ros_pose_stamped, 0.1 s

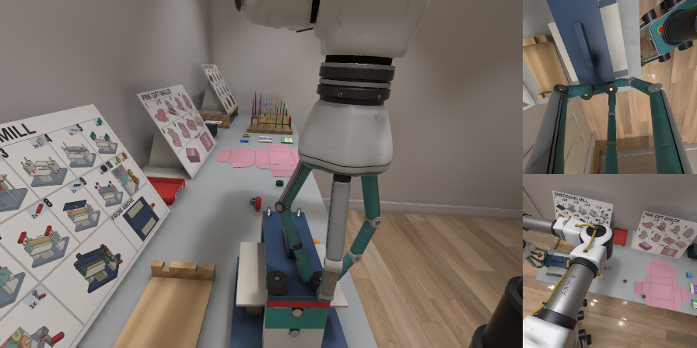R 475 -68 136, 1 1 -100, -46 89 0, 19, tips 0 -14 198, 18 5 199, -9 11 199. Base. Camera 633 127 364, -34 -86 -38, -93 35 5
pose: {position: {x: 0.4753, y: -0.0678, z: 0.1361}, orientation: {x: -0.237, y: 0.971, z: 0.002, w: 0.004}}
gripper: {position: 0.0186}
thumb: {thumb_x: 0.0000, thumb_y: -0.0145, thumb_z: 0.1980}
index: {index_x: 0.0179, index_y: 0.0051, index_z: 0.1988}
middle: {middle_x: -0.0091, middle_y: 0.0107, middle_z: 0.1988}
base: {forward: 0.0000, left: 0.0000, turn_left: 0.000}

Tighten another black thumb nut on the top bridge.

pose: {position: {x: 0.4720, y: -0.0690, z: 0.1369}, orientation: {x: -0.214, y: 0.977, z: 0.003, w: -0.001}}
gripper: {position: 0.0147}
thumb: {thumb_x: 0.0000, thumb_y: 0.0067, thumb_z: 0.1903}
index: {index_x: -0.0181, index_y: -0.0019, index_z: 0.1848}
middle: {middle_x: 0.0137, middle_y: -0.0104, middle_z: 0.1869}
base: {forward: -0.0001, left: 0.0002, turn_left: 0.000}
